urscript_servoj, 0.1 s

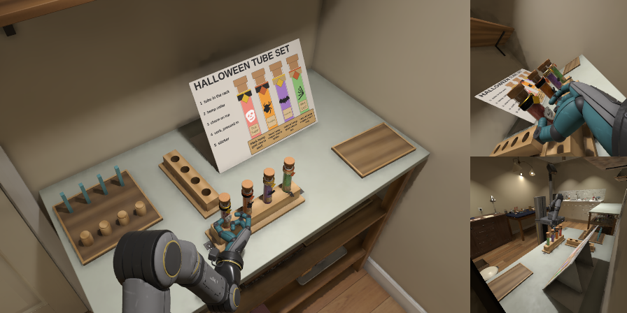R joints 29 52 -24 123 -1 -79 109, 405 -375 105, 99 -13 -5, -14 -99 -4, 18, tips 14 18 91, 14 61 92, 5 36 62. Torso joints 596. Base. Camera -72 -62 960, 55 -39 -74, -58 -82 0
servoj([0.5109, 0.9121, -0.4211, 2.1415, -0.0170, -1.3780, 1.9027])
rq_move(197)
set_thumb([0.014, 0.018, 0.091])
set_index([0.014, 0.061, 0.092])
set_middle([0.005, 0.036, 0.062])
set_torso([0.596])
set_base([0.000, 0.000, 0.0000])

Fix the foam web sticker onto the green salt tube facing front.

servoj([0.5109, 0.9075, -0.4230, 2.1510, -0.0199, -1.3832, 1.9032])
set_index([0.014, 0.061, 0.091])
set_base([0.000, 0.000, -0.0001])
